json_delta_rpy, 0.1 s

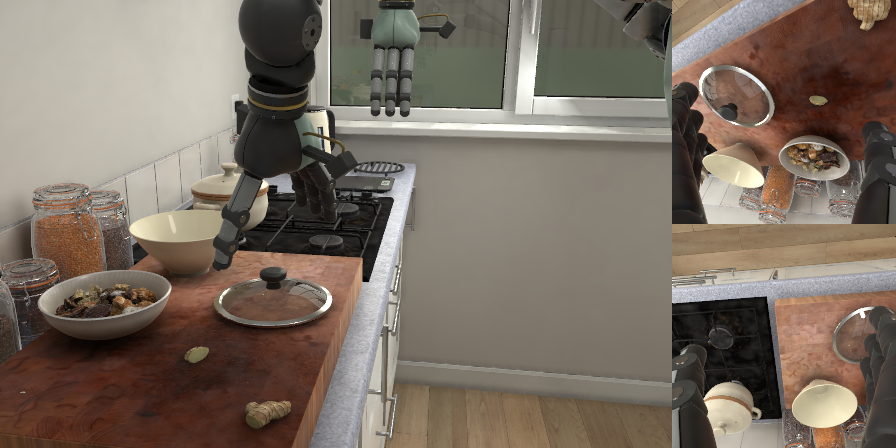R 574 -71 1261, 0 0 -100, 0 100 0, 126, tips 0 -75 145, 23 74 147, 0 74 147, -23 74 147. L 676 339 1159, 14 -30 -95, 51 84 -19, 126, tips 0 76 145, 23 -74 147, 0 -74 147, -23 -74 147. Camera 493 1002 1371, 16 -94 -29, -99 -16 0

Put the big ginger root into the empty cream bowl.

{"left": {"position": {"x": -1.2, "y": 13.1, "z": 3.8}, "rotation": {"roll": 2.4, "pitch": 0.4, "yaw": 0.5}}}
